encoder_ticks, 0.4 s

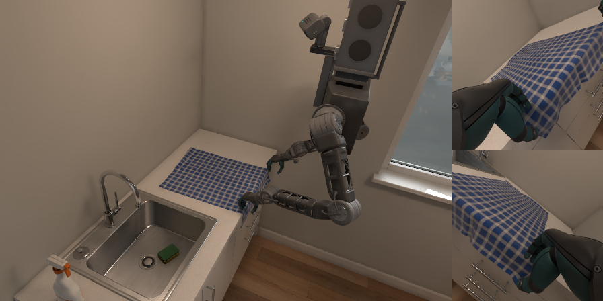R joints -37 23 -26 117 -28 -40 44, 273 -149 940, 9 1 -100, 99 11 9, 41, tips 15 19 124, 21 75 126, 4 75 125, -12 75 122. L joints -38 27 -10 115 15 -30 0, 304 231 939, 9 -2 -100, -93 35 -9, 40, tips 15 -19 125, 21 -74 125, 4 -74 125, -13 -75 121. Torso joints 714. Base. Camera 16 1363 2060, 30 -78 -55, -91 -40 6
1629,2307,1750,3381,1726,1593,2553,41,15,19,124,21,75,126,4,75,125,-12,75,122,1620,2359,1935,3357,2214,1703,2053,40,15,-19,125,21,-74,125,4,-74,125,-13,-75,121,714,0,0,2048

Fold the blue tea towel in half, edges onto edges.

1653,2310,1739,3434,1763,1527,2516,41,15,18,124,21,74,125,4,75,125,-12,75,122,1626,2365,1954,3413,2220,1642,2068,41,15,-19,125,21,-75,125,4,-75,125,-13,-75,121,714,0,0,2048
